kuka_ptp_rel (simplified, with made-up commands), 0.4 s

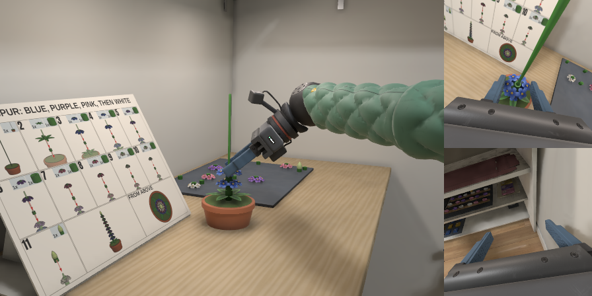R joints -35 -1 1 142 1 -50 -1, 454 -242 565, 84 0 -54, 0 -100 0, 110. L joints 90 59 -92 108 41 -75 -101, 885 397 882, 71 29 -64, 39 -92 0, 51. Torso joints 481. Base. Camera 492 1173 1082, 46 -87 -18, -88 -47 1

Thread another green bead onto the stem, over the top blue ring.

L: PTP_REL {A1 -0.03, A2 -0.08, A3 0.01, A4 -0.09, A5 -0.01, A6 0.01, A7 0.00}
L: GRIP(68.9)
